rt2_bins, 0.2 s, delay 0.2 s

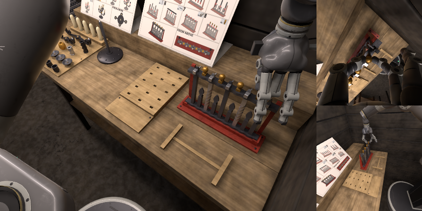R 623 -364 246, -3 -3 -100, -92 -38 4, 13, tips 0 -21 175, 30 95 177, 0 16 177, -30 96 176. Base. Camera 170 -303 668, 52 33 -79, 47 -88 -6

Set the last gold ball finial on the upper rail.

0 128 128 124 128 128 128 255 128 128 128 128 128 128 128 128 128 128 128 128 128 128 128
